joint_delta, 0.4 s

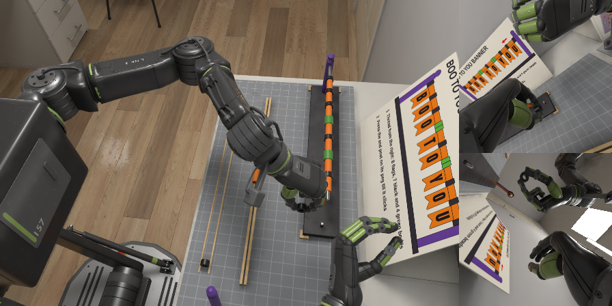R joints 71 9 -45 35 -31 54 4, 734 7 237, 83 55 11, -56 79 27, 6, tips 15 36 124, 21 58 125, 4 58 125, -13 58 122, -28 60 109. L joints 90 28 -80 89 58 -82 60, 594 98 138, -1 0 -100, -100 -1 1, 6, tips 15 -32 124, 16 -60 126, 7 -45 62, -10 -43 55, -22 -42 50. Torso joints 383. Base. Camera 561 -283 844, -16 57 -81, 98 17 -7

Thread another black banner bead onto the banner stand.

R500501500502500499501501i500499500m500500500r500500500l500500500 L497454507363499549419494t501489497i501511497m500500500r500500500l500500500
